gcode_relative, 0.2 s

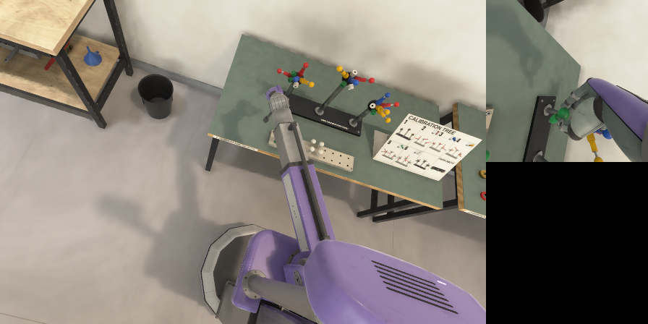R 736 280 920, 40 -54 -74, 65 74 -18, 16, tips 14 32 122, 23 64 123, 4 61 123, -8 29 64, -17 31 57. Base. Camera -45 424 1960, 38 -7 -92, 31 -93 20

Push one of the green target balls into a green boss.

G91 G1 X9.4 Y12.8 Z1.8 A-6.2 B-3.9 C1.0 S1.4
